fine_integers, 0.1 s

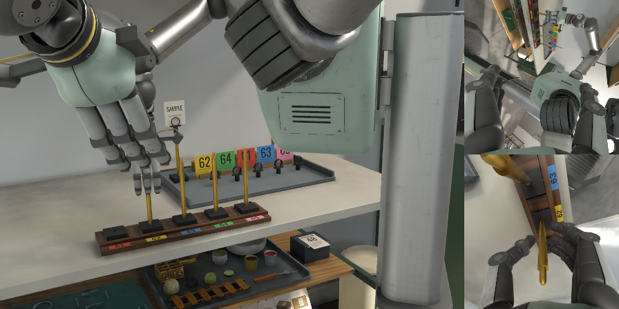R 503 -169 139, 0 0 -100, -51 86 0, 25, tips 0 -20 145, 23 23 147, 0 23 146, -23 22 146. L 206 367 450, 11 -88 -47, 24 -44 87, 126, tips 0 76 145, 23 -74 147, 0 -74 147, -23 -74 147. Base. Camera -65 843 527, 31 -91 -27, -95 -31 -3
50297,-16938,13892,-8253,30301,-63,2470,0,-1973,14501,2303,2263,14650,0,2267,14614,-2303,2241,14638,20618,36721,45030,20380,3152,-371,12610,0,7572,14488,2303,-7403,14656,0,-7403,14656,-2303,-7402,14656,0,0,0

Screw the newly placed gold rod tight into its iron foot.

50279,-16911,13924,-15210,27485,-55,2439,0,-1993,14514,2303,2295,14659,0,2255,14620,-2303,2272,14646,20606,36734,44987,20387,3148,-368,12610,0,7574,14486,2303,-7410,14652,0,-7410,14652,-2303,-7410,14652,5,9,1
